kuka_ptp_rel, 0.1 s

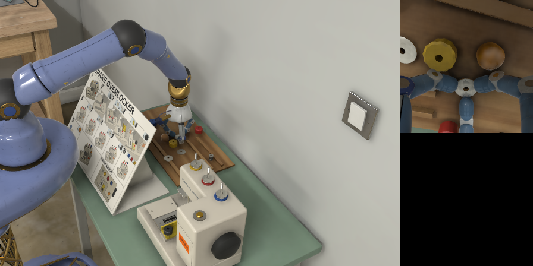R joints 21 65 24 82 -34 41 -44, 595 -50 10, 0 0 -100, 49 87 0, 23, tips 0 -20 133, 16 9 133, -17 10 133. Torso joints 571. Base. Camera -288 -1024 1037, 57 56 -61, 72 -69 4

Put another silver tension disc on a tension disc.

GRIP(6.0)
SET_thumb({thumb_x 0.0, thumb_y 2.7, thumb_z 0.1})
SET_middle({middle_x 1.2, middle_y -0.8, middle_z -0.1})
